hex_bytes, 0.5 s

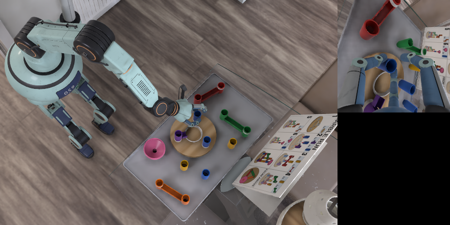R 135 1427 608, 71 69 16, 53 -36 -77, 35, tips 0 -25 147, 22 13 147, -23 13 147. Camera 2277, 0 92 39, 100 -1 0

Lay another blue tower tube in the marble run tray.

85C8347A0800800800E5E8008307F57C97E67F18307E37F4
